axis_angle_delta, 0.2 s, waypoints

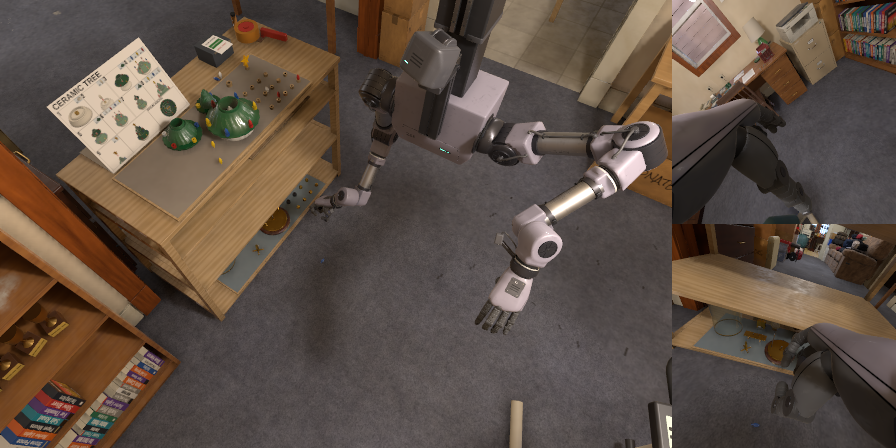R 211 -386 447, 34 -4 -94, -17 -99 -2, 11, tips 16 28 108, 22 64 110, 5 44 75, -11 40 67, -27 38 60. L 488 386 1079, 0 0 -100, -100 0 0, 96, tips 15 12 123, 26 -105 124, 5 -106 125, -16 -106 122, -40 -102 103. Base. Camera 1023 292 2172, -41 -30 -86, -55 83 -2

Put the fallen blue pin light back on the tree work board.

right position: 0.0 0.1 -0.7; gripper: 1.1; thumb: 0.0 0.0 -0.1; index: 0.0 0.0 0.0; middle: 0.0 0.0 0.0; ring: 0.0 -0.1 -0.1; little: 0.0 0.0 0.0
left position: 0.0 0.0 -0.7
base: 0.0 0.0 0.0
